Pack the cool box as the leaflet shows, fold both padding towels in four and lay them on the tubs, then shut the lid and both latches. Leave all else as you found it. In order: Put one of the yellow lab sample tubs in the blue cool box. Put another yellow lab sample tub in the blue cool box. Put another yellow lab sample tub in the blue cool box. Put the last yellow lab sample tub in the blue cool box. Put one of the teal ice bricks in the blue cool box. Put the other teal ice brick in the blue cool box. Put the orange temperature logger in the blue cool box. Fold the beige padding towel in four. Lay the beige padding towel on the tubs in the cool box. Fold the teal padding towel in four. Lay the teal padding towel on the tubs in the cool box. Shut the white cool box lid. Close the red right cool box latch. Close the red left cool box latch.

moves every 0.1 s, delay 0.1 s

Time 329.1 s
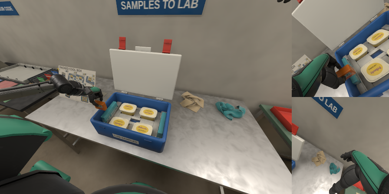C541 R596491338500600500534500594096t515488623i521606624m504606625r487607622l472604602e602498252 L432599353501600500469500405010t515471624i515438625m506455563r490457556l478458551e377530262 E520540

L547500502
L547501501
L545503500
L544505500
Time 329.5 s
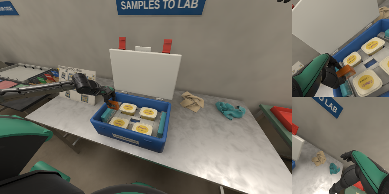C541 R596491338500600500534500594096t515488623i521606624m504606625r487607622l472604602e602498252 L451600354501600500470500405010t515471624i515438625m506455563r490457556l478458551e380534274 E520540

L543508500
L543511500
L543515500e522512534
L540519499e524510532
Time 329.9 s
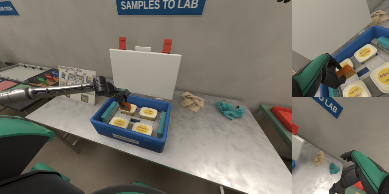C541 R596491338500600500534500594096t515488623i521606624m504606625r487607622l472604602e602498252 L469604354501600500470500405010t515471624i515438625m506455563r490457556l478458551e386539288 E520540

L527527499
L514536498
L505542498
L503542499
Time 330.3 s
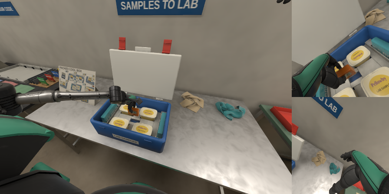C541 R596491338500600500534500594096t515488623i521606624m504606625r487607622l472604602e602498252 L479617354501600499470500405010t515471624i515438625m506455563r490457556l478458551e394544298 E520540

L501536499
L499527500
L498514499
L499505499
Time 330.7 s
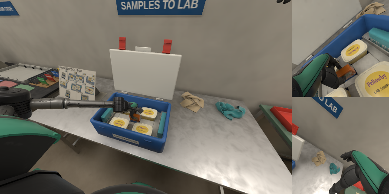C541 R596491338500600500534500594096t515488623i521606624m504606625r487607622l472604602e602498252 L479630354501600500470500405010t515471624i515438625m506455563r490457556l478458551e398550300 E520540

hold
L500499500
hold
hold
hold
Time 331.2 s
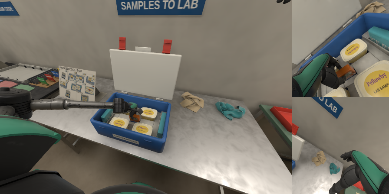C541 R596491338500600500534500594096t515488623i521606624m504606625r487607622l472604602e602498252 L479631354501600500470500405010t515471624i515438625m506455563r490457556l478458551e398550300 E520540

L501498501
hold
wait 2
L499501501
L499502502
